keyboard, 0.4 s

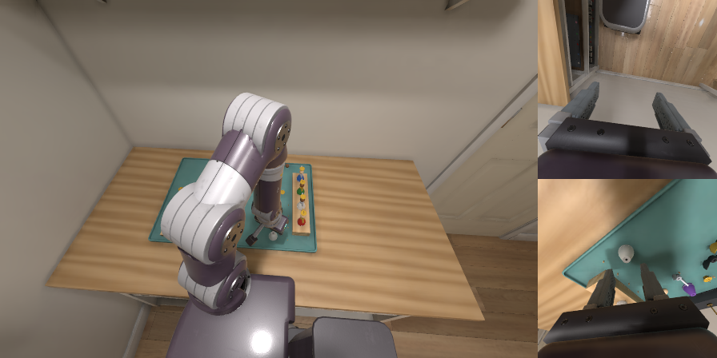R 20 712 339, 12 97 20, -87 0 49, 45. L -468 513 -131, 0 100 0, -7 0 -100, 94. Base. Head -86 52. Camera 1588, 0 79 61, 100 0 0

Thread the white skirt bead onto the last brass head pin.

R> a1 f8
